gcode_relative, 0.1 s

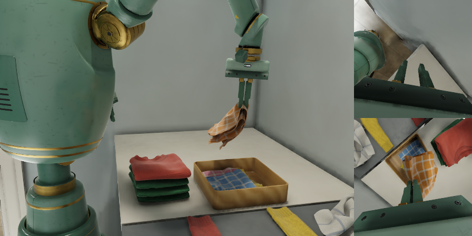R 199 -540 1052, -1 4 -100, -30 95 4, 3. L 374 88 887, 31 0 -95, 91 -30 29, 30. Base. Camera -654 -786 1222, 86 46 -24, 47 -88 1

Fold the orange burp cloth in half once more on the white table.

T1 G91 G1 X0.4 Y0.3 Z0.3 A0.0 B0.0 C0.0 S4.5
